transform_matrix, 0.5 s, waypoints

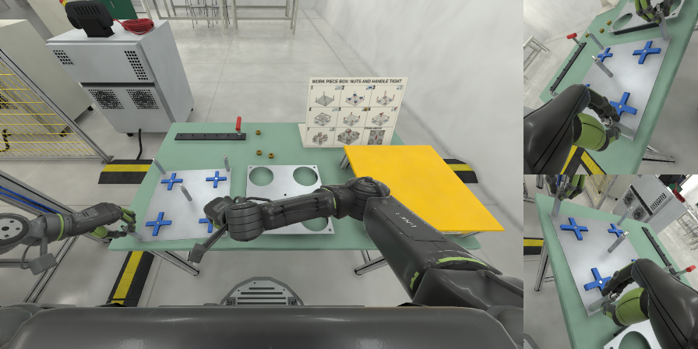R 305 130 80, 1 7 -100, 73 69 5, 7, tips 15 36 124, 24 57 125, 6 58 125, -10 43 56, -22 42 51. L 287 405 79, 2 -4 -100, -80 59 -4, 6, tips 15 -37 124, 24 -57 125, 6 -59 125, -10 -43 56, -22 -42 51. Base. Head 0 52. Camera 97 3 591, 62 0 -79, 0 -100 0
right matrix: -0.688 0.726 0.013 0.305 0.725 0.686 0.066 0.130 0.039 0.054 -0.998 0.080; gripper: 0.007; thumb: 0.015 0.036 0.124; index: 0.024 0.057 0.125; middle: 0.006 0.058 0.125; ring: -0.010 0.043 0.056; little: -0.022 0.042 0.051
left matrix: -0.595 -0.804 0.020 0.287 -0.804 0.594 -0.039 0.405 0.020 -0.039 -0.999 0.079; gripper: 0.006; thumb: 0.015 -0.037 0.124; index: 0.024 -0.057 0.125; middle: 0.006 -0.059 0.125; ring: -0.010 -0.043 0.056; little: -0.022 -0.042 0.051
base: 0.000 0.000 0.000
head: -0.001 0.902

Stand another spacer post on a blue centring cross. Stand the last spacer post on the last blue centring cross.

right matrix: -0.688 0.725 0.013 0.305 0.724 0.686 0.067 0.130 0.039 0.056 -0.998 0.076; gripper: 0.000; thumb: 0.015 0.037 0.123; middle: 0.006 0.058 0.124
left matrix: -0.594 -0.804 0.020 0.287 -0.804 0.593 -0.038 0.405 0.019 -0.039 -0.999 0.075; gripper: 0.000; thumb: 0.015 -0.038 0.123; index: 0.023 -0.056 0.125; middle: 0.006 -0.059 0.124; ring: -0.011 -0.043 0.056
